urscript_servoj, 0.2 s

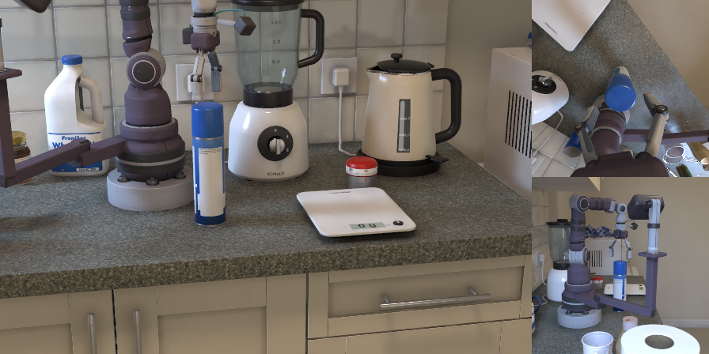R joints -35 -11 -36 110 29 77 -45, 179 -45 239, 1 0 -100, 27 -96 0, 71. Camera 1094 -1198 571, -54 78 -31, 82 57 -1
servoj([-0.6118, -0.1964, -0.6308, 1.9182, 0.5147, 1.3428, -0.7906])
rq_move(57)

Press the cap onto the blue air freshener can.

servoj([-0.6026, -0.1791, -0.6252, 1.8986, 0.5246, 1.3620, -0.8070])
